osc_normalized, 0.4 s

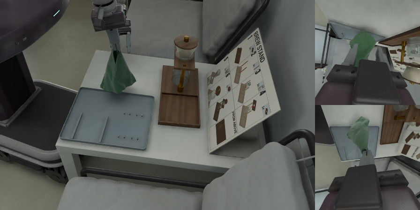R 392 36 280, 19 5 -98, 89 41 19, 2. L 325 205 119, 38 -69 -62, 88 47 2, 55. Base. Camera 743 -652 844, -18 65 -74, 94 34 6

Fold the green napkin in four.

[0.036, 0.052, 0.184, 0.019, -0.055, 0.035, 1.00, 0.004, -0.007, 0.040, -0.171, -0.069, 0.054, -0.17, 0.000, 0.000, 0.000]
